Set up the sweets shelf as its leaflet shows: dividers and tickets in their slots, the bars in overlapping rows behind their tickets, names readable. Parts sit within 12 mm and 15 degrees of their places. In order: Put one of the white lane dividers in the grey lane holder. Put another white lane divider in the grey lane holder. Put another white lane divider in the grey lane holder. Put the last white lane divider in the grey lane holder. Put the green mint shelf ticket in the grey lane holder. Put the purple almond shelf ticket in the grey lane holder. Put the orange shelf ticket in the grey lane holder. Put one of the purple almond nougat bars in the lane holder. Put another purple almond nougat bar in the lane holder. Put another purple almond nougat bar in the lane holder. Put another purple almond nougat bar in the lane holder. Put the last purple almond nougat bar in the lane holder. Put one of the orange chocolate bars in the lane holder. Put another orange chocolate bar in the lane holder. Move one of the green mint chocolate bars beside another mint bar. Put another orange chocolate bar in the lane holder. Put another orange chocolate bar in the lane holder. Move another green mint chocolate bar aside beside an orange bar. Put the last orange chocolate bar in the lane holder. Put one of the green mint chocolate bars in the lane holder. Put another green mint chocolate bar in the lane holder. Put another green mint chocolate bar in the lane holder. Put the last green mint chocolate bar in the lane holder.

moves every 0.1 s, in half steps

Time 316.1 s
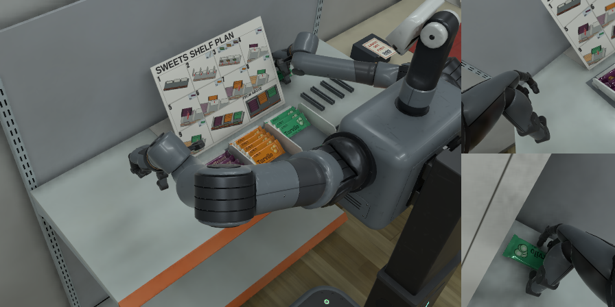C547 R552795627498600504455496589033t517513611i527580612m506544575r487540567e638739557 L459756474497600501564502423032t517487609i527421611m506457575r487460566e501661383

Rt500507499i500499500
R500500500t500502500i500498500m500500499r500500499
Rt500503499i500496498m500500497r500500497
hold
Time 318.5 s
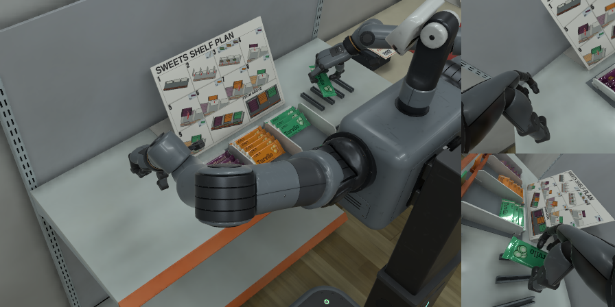C547 R582773597483598515405488472024t516519608i526574609m506545563r486543557e683705551 L459756474497600501564502423032t517487609i527421611m506457575r487460566e501661383

R510502443516428495500
R502502442518428493500
R489502442519430492500
R478504441518430491500
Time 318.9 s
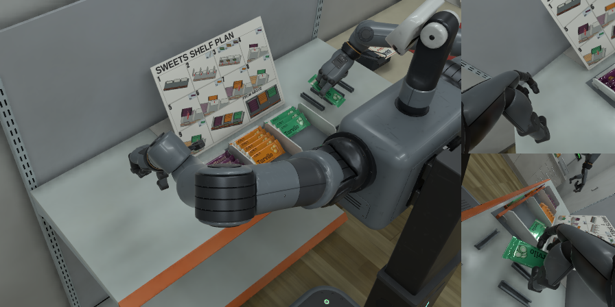C547 R582773584479596518432499427024t516519608i526574609m506545563r486543557e682708551 L459756474497600501564502423032t517487609i527421611m506457575r487460566e501661383

R466502445520432489500
R456500448521432488500
R448502449521432488500
R444502447524434488500
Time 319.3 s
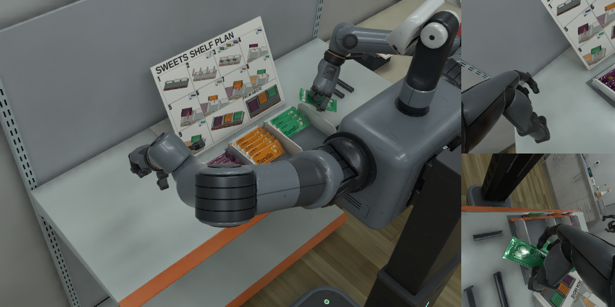C547 R572773571476595522478517404024t516519608i526574609m506545563r486543557e671715558 L459756474497600501564502423032t517487609i527421611m506457575r487460566e501661383

R443502446524434488500
R443500449524434485500
R448502455524440485500
R454504460523448487500
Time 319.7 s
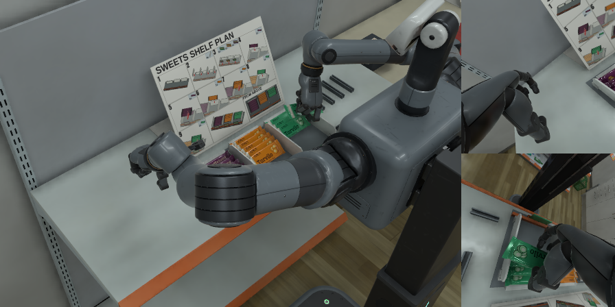C547 R559774560474593527528534410024t516519608i526574609m506545563r486543557e652721564 L459756474497600501564502423032t517487609i527421611m506457575r487460566e501661383

R472508471518460491500
R487510484511472494500
R497506493506486498500
hold
